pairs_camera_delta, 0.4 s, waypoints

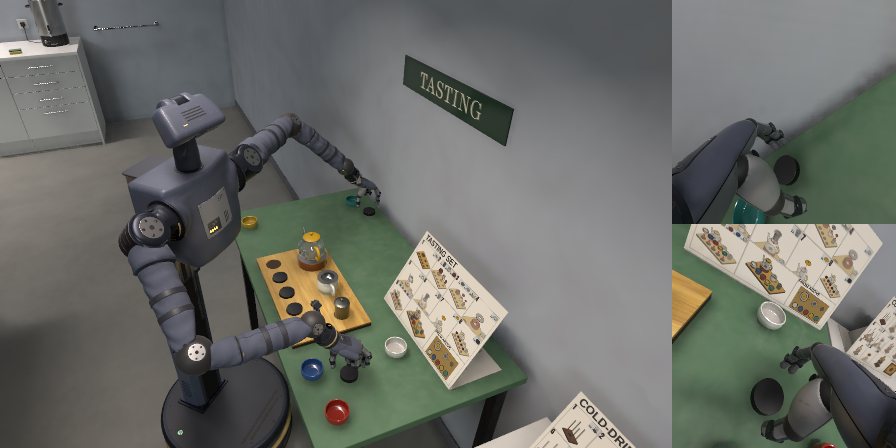R 37 416 1396, 0 83 56, 99 -7 11, 74, tips 15 2 124, 24 91 125, 6 91 125, -10 40 66, -21 39 59. L 141 -93 2092, 0 83 56, -92 22 -33, 75, tips 15 -2 125, 24 -91 126, 6 -91 125, -10 -40 66, -21 -39 60. Base. Camera 1186, 0 -83 -56

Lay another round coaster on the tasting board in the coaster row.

R: position x=+1 y=+2 z=+1 rotation rx=-0.1 ry=+0.3 rz=-0.1 grip=+1 thumb thumb_x=+0 thumb_y=+0 thumb_z=+0 index index_x=+0 index_y=+0 index_z=+0 middle middle_x=+0 middle_y=+0 middle_z=+0 ring ring_x=+0 ring_y=+0 ring_z=+0 little little_x=+0 little_y=+0 little_z=+0 | L: position x=+10 y=-7 z=+49 rotation rx=+0.4 ry=-1.9 rz=-1.5 thumb thumb_x=+0 thumb_y=+0 thumb_z=+0 index index_x=+0 index_y=+0 index_z=+0 ring ring_x=+0 ring_y=+0 ring_z=+0 little little_x=+1 little_y=+0 little_z=-1 | base forward=+0 left=+0 turn_left=+0.0
